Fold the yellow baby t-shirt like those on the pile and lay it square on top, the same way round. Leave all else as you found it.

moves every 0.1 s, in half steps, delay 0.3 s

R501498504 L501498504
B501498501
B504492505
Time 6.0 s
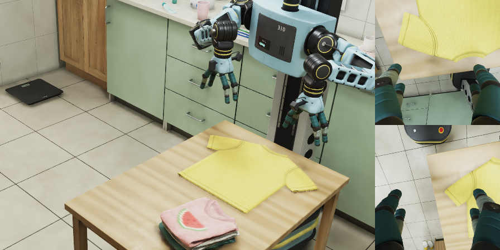C530 R545707672498600500561501421112t519434631i519566631m481566631r481434631e530681741 L610711620499600501436499577111t519566631i519434631m481434631r481566631e679677646

R499500503 B509483511
B513474516
B517465521
B521458526
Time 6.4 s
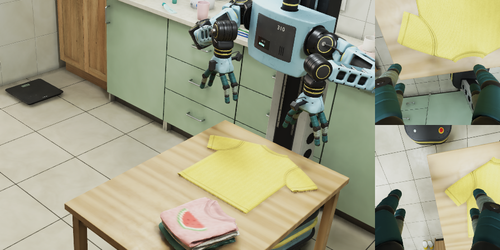C530 R543707672498600501563502422112t519434631i519566631m481566631r481434631e527681742 L610711621499600501435499576111t519566631i519434631m481434631r481566631e678677648

B525452530
B528447533
B531442536
B533438539
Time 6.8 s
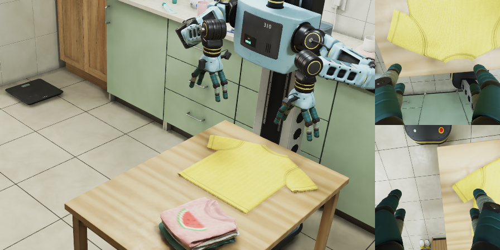C530 R532707674498600500568501426112t519434631i519566631m481566631r481434631e512681742 L602710628499600501430499571111t519566631i519434631m481434631r481566631e669677660

B534436540
B534435541
B534436540
B534437540
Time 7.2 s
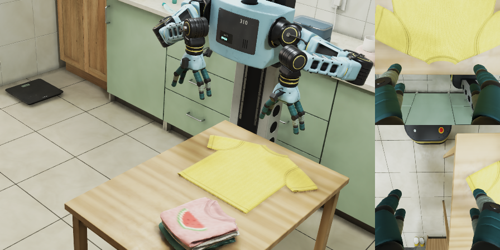C530 R516707676498600500575501434112t519434631i519566631m481566631r481434631e489681741 L590710637499600501423499563111t519566631i519434631m481434631r481566631e653677676

B532439538
B530443536
R499498504 B527448532
B524454528
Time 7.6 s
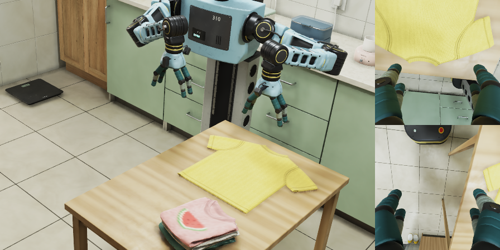C530 R499707675498600500582501443112t519434631i519566631m481566631r481434631e465681737 L578710645499600501416499554111t519566631i519434631m481434631r481566631e636677691

B520461524
B516469519
B511477514
L503500503 B507486509
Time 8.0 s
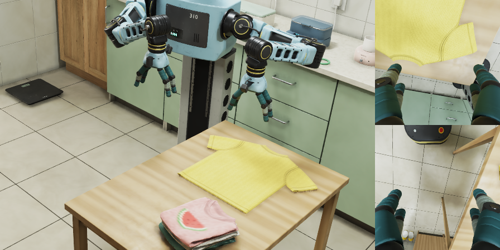C530 R486707674498600500587501450112t519434631i519566631m481566631r481434631e448681733 L567710651499600501412499547111t519566631i519434631m481434631r481566631e622676701

B503494505
B504496506
B508493513
B515487524
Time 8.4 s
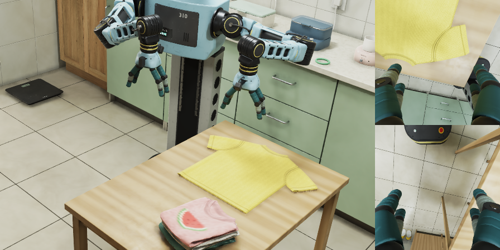C530 R483707673498600500588501453112t519434631i519566631m481566631r481434631e442681731 L564710652499600501410499544111t519566631i519434631m481434631r481566631e617676704

B521481534
B527476543
B532472551
B537469559
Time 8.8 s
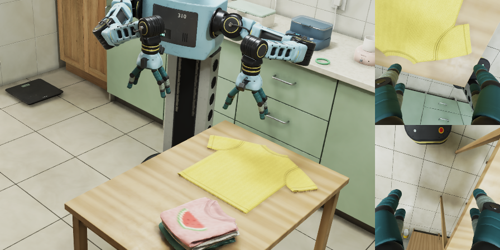C530 R483707668498600500592501460112t519434631i519566631m481566631r481434631e438681724 L566711653499600500407499537111t519566631i519434631m481434631r481566631e614677708

B541465567
B545462573
B549459577
B552458581
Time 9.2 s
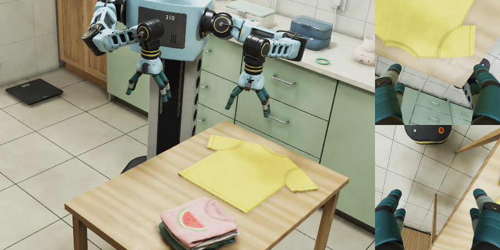C530 R485707657498600499596501474112t519434631i519566631m481566631r481434631e432681704 L569711655499600500403499523111t519566631i519434631m481434631r481566631e608677717

B553456584
B554456586
B555455586
B555456585
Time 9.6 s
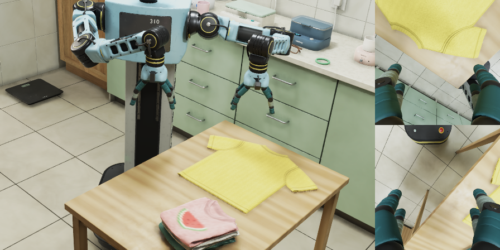C530 R491707642499600499600501496112t519434631i519566631m481566631r481434631e429681675 L573710658499600500400499500111t519566631i519434631m481434631r481566631e597677728

B553457583
B551458580
B548460577
B544463571
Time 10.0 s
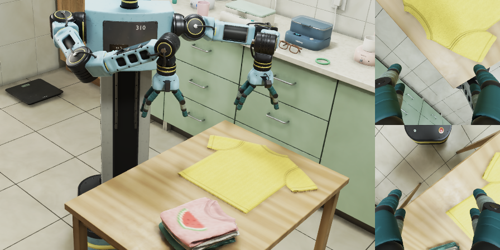C530 R501707627499600499598501521112t519434631i519566631m481566631r481434631e433681645 L576710663499600500403499476111t519566631i519434631m481434631r481566631e583677737

B540466565
B536469557
B531473550
B525478541
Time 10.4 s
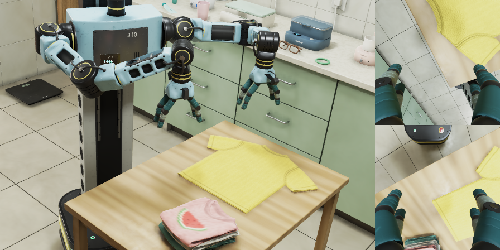C530 R513707616499600499591501542112t519434631i519566631m481566631r481434631e442681621 L579711669499600500411499455111t519566631i519434631m481434631r481566631e570677742

B519483532
B513488522
B507493512
hold
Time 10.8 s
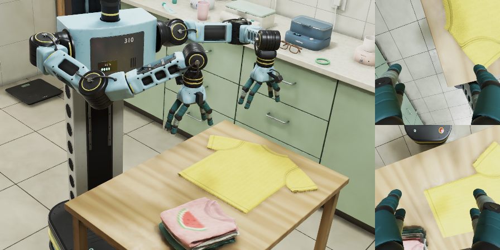C530 R520707612499600499586501551112t519434631i519566631m481566631r481434631e449681607 L579711671499600500416499446111t519566631i519434631m481434631r481566631e562676743

hold
hold
hold
hold
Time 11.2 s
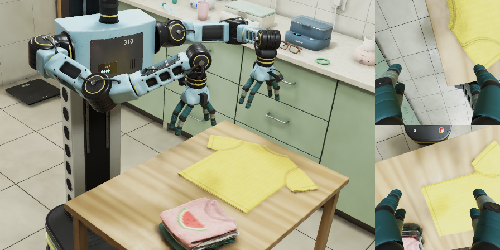C530 R521707612499600498585501553112t519434631i519566631m481566631r481434631e451681605 L579710672499600500417499444111t519566631i519434631m481434631r481566631e560676743

B500500501
B503498506
B507494517
B513490530
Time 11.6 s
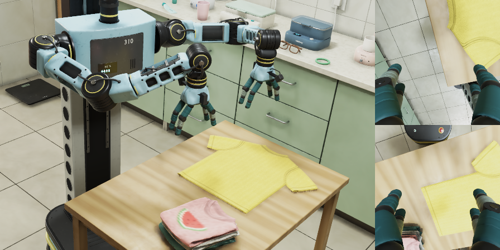C530 R521707612499600499585501553112t519434631i519566631m481566631r481434631e450681605 L579711672499600500417499444111t519566631i519434631m481434631r481566631e560677743

B519486542
B524483552
B528480562
B531478570
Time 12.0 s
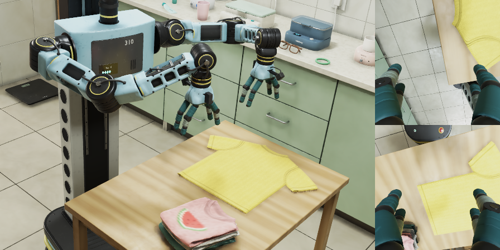C530 R527707612500600498580501559112t519434631i519566631m481566631r481434631e457681600 L580710677499600499422499438111t519566631i519434631m481434631r481566631e556677746

B534477576
B536476580
B538475582
B537474582
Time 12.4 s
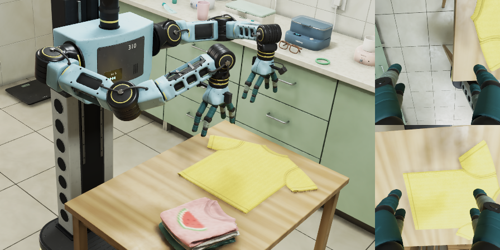C530 R543707616500600498565501576112t519434631i519566631m481566631r481434631e475681590 L582710691499600499437499422111t519566631i519434631m481434631r481566631e545677753

B536475579
B534477575
B531479568
B527481560
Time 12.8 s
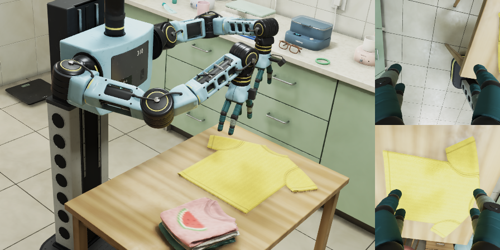C530 R558707623500600498549501587112t519434631i519566631m481566631r481434631e499681583 L580711703499600499454499411111t519566631i519434631m481434631r481566631e529677757

B522484550
B517488539
B512491527
B507495515
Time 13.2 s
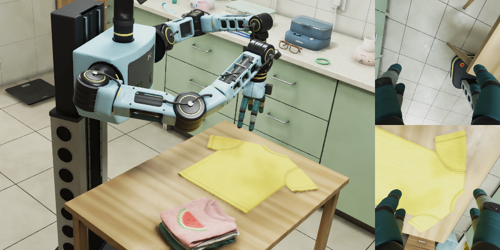C530 R569707631500600498533501595112t519434631i519566631m481566631r481434631e519681582 L577711714499600499470499404111t519566631i519434631m481434631r481566631e517677758

hold
hold
R495498498t500501500i500499500m500499500r500501500 L495498498t500499500i500501500m500501500r500499500
R489498493500496500500t500503501i500496502m500496502r500504502 L491498488500496500500t500497501i500505502m500505502r500495502
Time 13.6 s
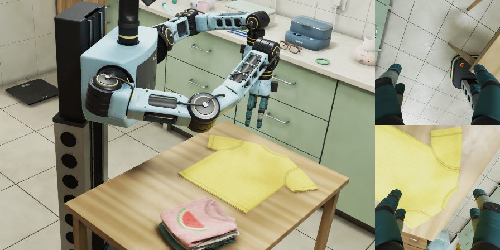C530 R572707634500600498528501596112t519434631i519566631m481566631r481434631e525681582 L576710718499600499476499403111t519566631i519434631m481434631r481566631e514676758

R480498486500494500500t500507502i500489503m500489503r500511503e500498477 L489498476500490500500t500498500i500503500m500503500r500497500
R470498481500490500500t500502501i500496501m500496501r500504501e499496462 L483500466500484500500t500495502i500508503m500508503r500492503
R465496479500488500500t500508502i500488503m500488503r500512503e498498458 L479500459500480500500t500497499i500502499m500502499r500498499e511510494
R461498476500484500500t500501500i500499500m500499500r500501500e497500456 L476500453500478500500t500494501i500509502m500509502r500491502e516512490
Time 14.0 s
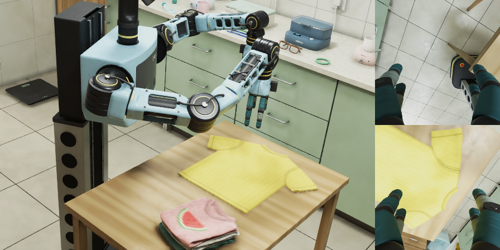C530 R571707633501600498526501597108t519437632i519562633m481562633r481438633e524681580 L575710716500600499477499403111t519564632i519437632m481437632r481563632e514678758

R456500473501482502500t500510502i500485503m500485503r500515503e495500453 L475500449500476500500t500499499i500500498m500500498r500500498e517512489
R452504468501482502500t500499498i500504497m500504497r500496497e492496443 L476504445500472500500t500497501i500504501m500504501r500496501e519520489
R447506466501480502500e489494440 L474506441500470500500t500488502i500517502m500517502r500483502e526514484
R445506465501478502500t500497497i500507496m500507496r500493496e486490439 L474506435500466500500t500499500i500502500m500502500r500498500e528514483
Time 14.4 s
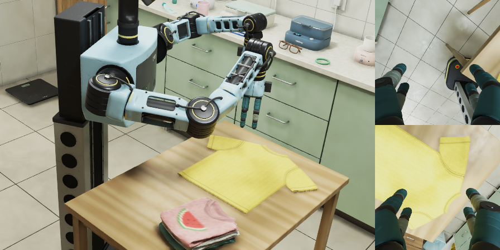C530 R565707630502600498518501598095t519443634i519554635m481554635r481446635e524681572 L572711709500600499490499401099t519559632i519443633m481443633r481557633e516680757

R442506464501476502500t500501499i500501498m500501498r500499498e484486438 L471504432500464500500t500491501i500515501m500515501r500485501e533510479
R441508462499476503500t500504500i500498499m500498499r500502499e482484439 L469502428498462501500t500502498i500494497m500494497r500506497e533508479
R443510461499474503500t500505500i500491500m500491500r500509500e479482437 L469502428498462501500i500496497m500496497r500504497e533506479
R443512461499472503500i500496500m500496500r500504500e475480439 L467502427498460501500t500501498i500496497m500496497r500504497e536502476
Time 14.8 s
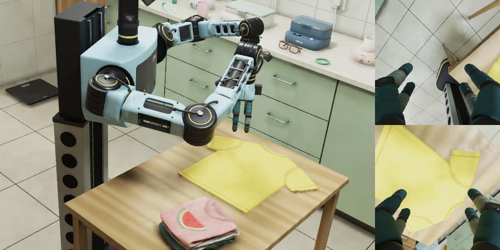C530 R556708624502600499506501600098t519443631i519557632m481557632r481443632e521680561 L568712698500600500509500400086t519553633i519451634m481451634r481549634e521682754

R443514461501472502500t500509500i500491500m500491500r500509500e474478439 L467502427500458500500t500498499i500501499m500501499r500499499e540506470
R443516461501470502500i500490501m500490501r500510501e470478441 L466504430500456500500t500496500i500504500m500504500r500496500e538504471
R443518461501470502500t500516500i500475499m500475499r500525499e469478443 L466508430500456500500t500495500i500505500m500505500r500495500e541504466
R446520462499470503500t500504500i500497500m500497500r500503500e468478448 L466512431499454498500t500495500e538506465
